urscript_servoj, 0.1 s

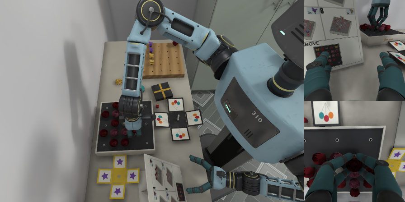R joints -56 143 35 113 -74 52 168, 427 -197 864, 0 0 -100, 34 94 0, 6, tips 19 -11 130, 19 11 130, -19 14 130, -19 -13 130. L joints -56 28 -24 131 -145 -5 -130, 276 64 815, 80 -54 -26, -56 -83 0, 112, tips 19 66 131, 19 -66 131, -19 -66 131, -19 66 131. Torso joints 672. Base. Camera 483 142 1642, -20 -49 -85, -92 39 -1
servoj([-0.9842, 2.5010, 0.6166, 1.9760, -1.2931, 0.8993, 2.9329]) # right
rq_move(241) # right
set_thumb([0.019, -0.011, 0.130]) # right
set_index([0.019, 0.011, 0.130]) # right
set_middle([-0.019, 0.014, 0.130]) # right
set_ring([-0.019, -0.013, 0.130]) # right
servoj([-0.9730, 0.4931, -0.4154, 2.2838, -2.5268, -0.0937, -2.2615]) # left
rq_move(0) # left
set_thumb([0.019, 0.066, 0.131]) # left
set_index([0.019, -0.066, 0.131]) # left
set_middle([-0.019, -0.066, 0.131]) # left
set_ring([-0.019, 0.066, 0.131]) # left
set_torso([0.672])
set_base([0.000, 0.000, 0.0000])

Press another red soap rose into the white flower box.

servoj([-0.9953, 2.5073, 0.6127, 1.9709, -1.3006, 0.8877, 2.9374]) # right
rq_move(255) # right
set_thumb([0.019, -0.005, 0.127]) # right
set_index([0.019, 0.001, 0.126]) # right
set_middle([-0.019, 0.004, 0.126]) # right
set_ring([-0.019, -0.002, 0.125]) # right
set_base([0.000, 0.000, 0.0001])
